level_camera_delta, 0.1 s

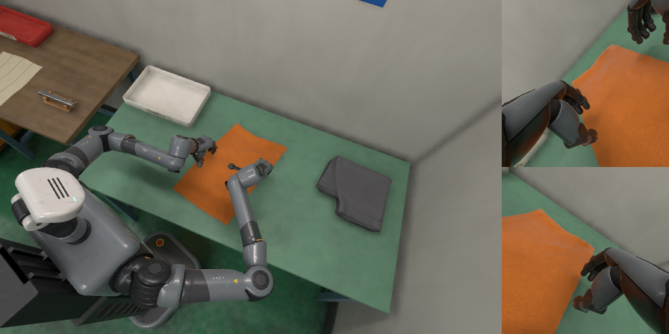R 110 1071 488, -1 100 -2, 57 2 82, 43, tips 17 17 124, 26 76 125, 6 76 125, -15 77 121. L -113 1066 572, -1 100 0, -62 -1 -78, 41, tips 17 -18 123, 26 -75 125, 6 -76 125, -15 -76 121. Base. Camera 1162, 7 90 44, 100 -8 0

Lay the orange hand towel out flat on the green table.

R485500476500501500499t500499500i500500500m500500500r500499500 L499505503500496500501t500500500i500500500m500501500r500500500 B500500500
